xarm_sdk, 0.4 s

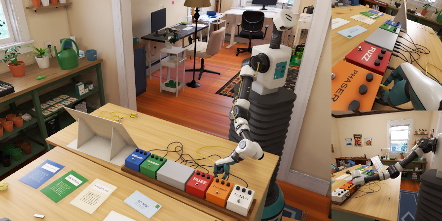R 403 -645 47, 25 -26 -93, -84 -54 -7, 2, tips 17 35 124, 16 58 125, 7 45 62, -10 43 56, -22 42 51. Base. Camera 1287 -1359 1051, -80 37 -48, 42 91 0
arm.set_servo_cartesian([403.4, -644.5, 47.5, -175.6, -20.5, -59.0])
arm.set_gripper_position(20)
arm.move_thumb(16.7, 34.6, 123.8)
arm.move_index(15.7, 58.5, 125.3)
arm.move_middle(7.0, 45.2, 62.2)
arm.move_ring(-10.0, 43.3, 55.6)
arm.move_little(-21.7, 41.5, 50.6)
base.move(0.0, 0.0, 0.0)

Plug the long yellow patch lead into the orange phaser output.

arm.set_servo_cartesian([400.9, -641.6, 47.4, -175.6, -20.7, -59.0])
arm.set_gripper_position(0)
arm.move_thumb(17.2, 38.2, 123.0)
arm.move_index(15.7, 53.5, 124.3)
arm.move_middle(6.8, 44.1, 65.3)
arm.move_ring(-10.0, 42.3, 57.7)
arm.move_little(-21.7, 41.5, 52.7)
base.move(0.1, 0.2, 0.0)
